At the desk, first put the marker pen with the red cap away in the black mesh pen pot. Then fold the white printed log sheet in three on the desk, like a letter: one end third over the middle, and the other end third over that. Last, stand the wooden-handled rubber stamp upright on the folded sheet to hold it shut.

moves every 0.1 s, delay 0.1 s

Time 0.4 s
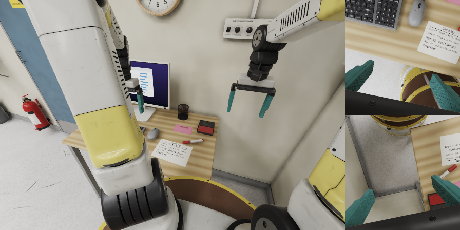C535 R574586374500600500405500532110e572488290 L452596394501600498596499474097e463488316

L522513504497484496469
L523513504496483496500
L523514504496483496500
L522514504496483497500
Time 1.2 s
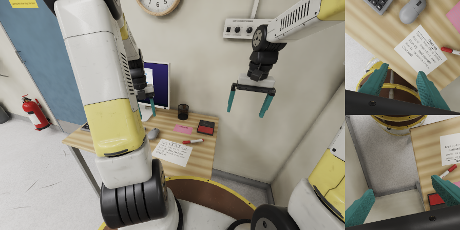C535 R574586373500600500405500532110e572488290 L472609398514598490596488525055e464493330

L523513504496483496500
L523514505496483496500
L522514505497483497500
L522514505497483497500
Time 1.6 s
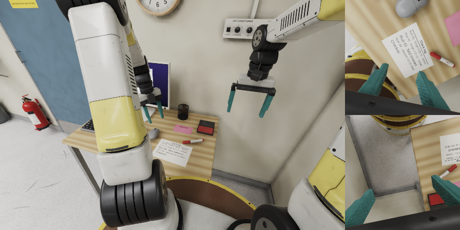C535 R574586373500600500405500532110e572488290 L482615401522597489586486550055e465496336

L523513505496483496500
L523514505496483496500
L522514505497483496500
L522513505497483496500
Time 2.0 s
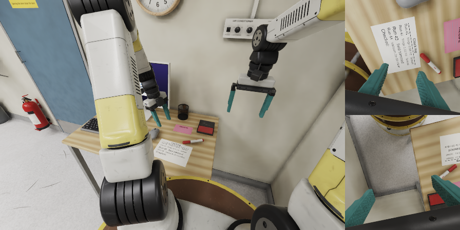C535 R574586373500600500405500532110e572488290 L492622403530595490569486571055e466499343

L522513505496483496500
L523514505496483496500
L523514505496483497500
L523513505497483497500
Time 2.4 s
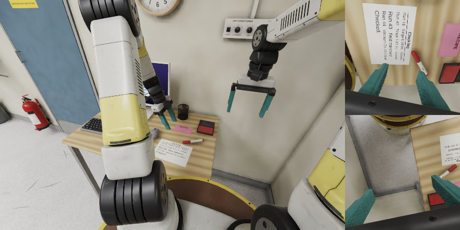C535 R574586373500600500405500532110e572488290 L501628406537592493547488587055e468502348

L522513506497482496500
L522513506497482496500
L522514506496483496500
L522514506496483497500
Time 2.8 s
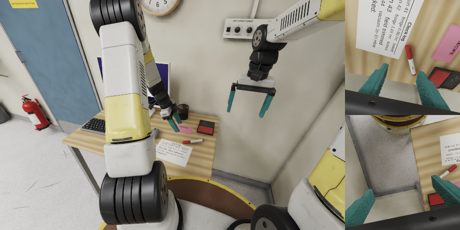C535 R574586373500600500405500532110e572488290 L511634409543590498522491597055e470505353

L522514506497483497500
L522513505497483496500
L521518505497484496500
L519526506497485497500
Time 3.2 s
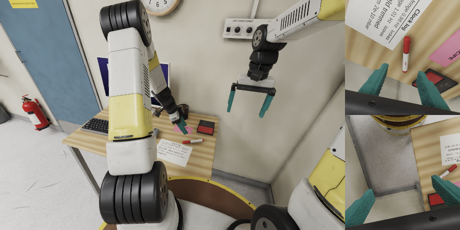C535 R574586373500600500405500532110e572488290 L521641412548588505496497600055e473509358

L514529504498489498500
L506525501499494499500
R500500498 L501516499
L500506499
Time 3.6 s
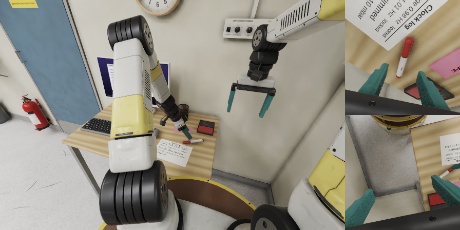C535 R574586373500600500405500532110e572488290 L526652413549587508483501599055e472517366

hold
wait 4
L500499498
hold
hold
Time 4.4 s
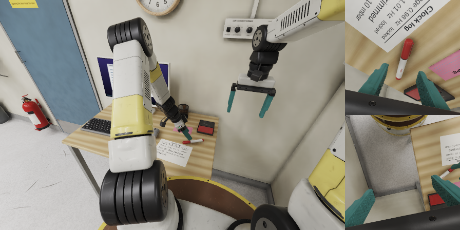C535 R574586373500600500405500532110e572488290 L526653413549587508483500598055e471519367

L501501499500500500475
L501509500
L502520501
L502528501
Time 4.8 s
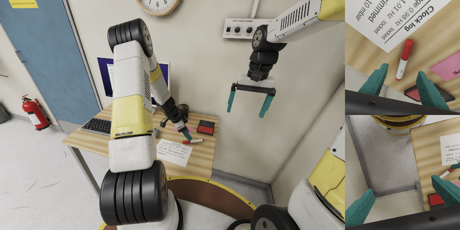C535 R574586373500600500405500532110e572488290 L526655413549587508483501598050e471520368

L502530500
L501525500
L500517500501500500500
L500508499
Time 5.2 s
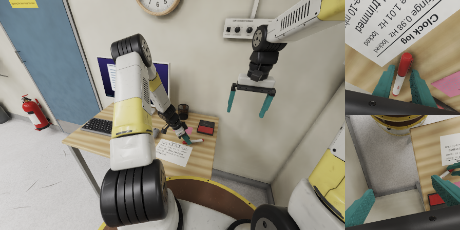C535 R574586373500600500405500532110e572488290 L527666414549587508483501599030e468530375

hold
hold
L500504499500500500484
hold
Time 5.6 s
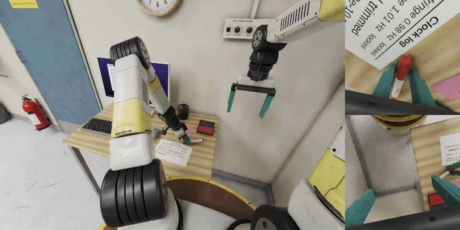C535 R574586373500600500405500532110e572488290 L527668414549587509483500599030e467532376

hold
hold
hold
hold
